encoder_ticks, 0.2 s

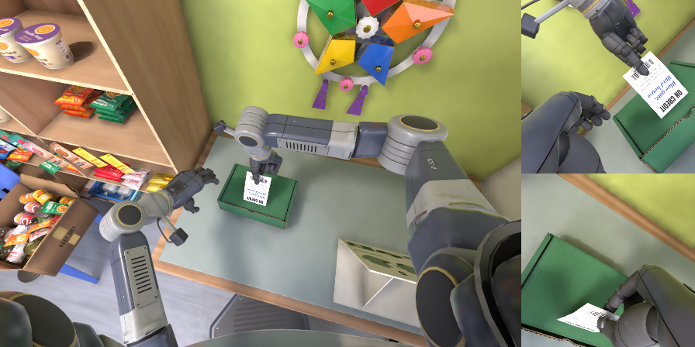R joints 16 70 -94 82 59 -90 101, 458 -35 1017, -39 18 -91, 74 -53 -42, 0, tips 15 42 123, 17 51 123, 7 45 62, -10 43 56, -22 42 51. L joints 45 -13 -30 115 41 -71 -59, 419 120 1023, 26 -21 -94, -73 60 -34, 78, tips 15 0 124, 21 -94 125, 4 -93 125, -13 -94 122, -28 -95 107. Torso joints 760. Base. Head -6 57. Camera 103 -7 1607, 54 -5 -84, -10 -99 0
2233,2846,981,2983,2725,1024,3200,0,15,42,123,17,51,123,7,45,62,-10,43,56,-22,42,51,2559,1905,1701,3351,2511,1242,1382,78,15,0,124,21,-94,125,4,-93,125,-13,-94,122,-28,-95,107,760,0,0,2048,1983,2699

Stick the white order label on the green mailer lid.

2233,2848,967,2956,2728,1050,3184,0,21,68,111,22,26,109,7,45,62,-10,43,56,-22,42,51,2559,1906,1700,3353,2510,1240,1385,78,15,0,124,21,-94,125,4,-93,125,-13,-94,122,-28,-95,107,759,0,0,2048,1983,2699
